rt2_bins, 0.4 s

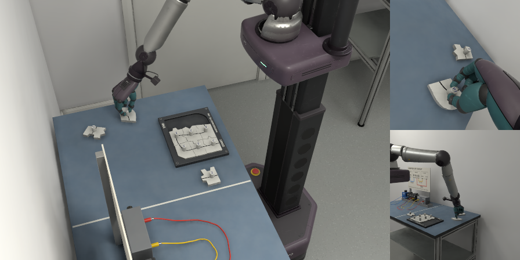R 514 -256 31, 0 0 -100, 98 21 0, 1, tips 14 37 123, 19 62 124, 7 43 74, -10 40 66, -21 39 60. Camera 854 1058 1378, -29 -61 -74, -90 43 0

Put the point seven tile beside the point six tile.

0 127 128 136 128 128 128 254 128 128 128 128 128 128 128 128 128 128 128 128 128 128 128
